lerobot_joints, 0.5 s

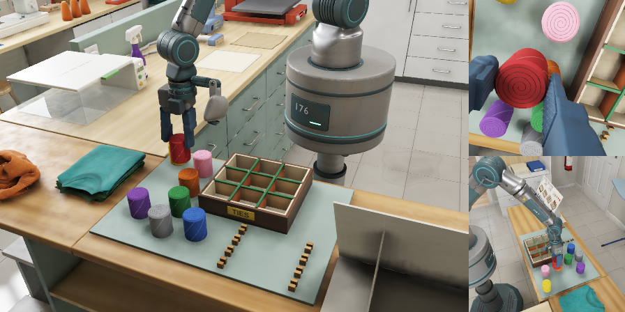R joints 8 42 101 0 37 -28, 588 -77 151, 1 0 -100, -34 94 0, 51. Torso joints 355. Base. Camera 1172 685 703, -59 -60 -53, -70 72 -4
{"j1.pos": 7.8, "j2.pos": 41.9, "j3.pos": 101.0, "j4.pos": 0.0, "j5.pos": 36.5, "j6.pos": -27.6, "grip.pos": 57, "t1.pos": 355.1, "forward.pos": 0.0, "left.pos": 0.0, "turn_left.pos": 0.0}

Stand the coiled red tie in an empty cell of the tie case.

{"j1.pos": -0.2, "j2.pos": 33.3, "j3.pos": 120.6, "j4.pos": 0.4, "j5.pos": 26.1, "j6.pos": -19.9, "grip.pos": 48, "t1.pos": 355.0, "forward.pos": 0.3, "left.pos": -0.1, "turn_left.pos": 0.0}
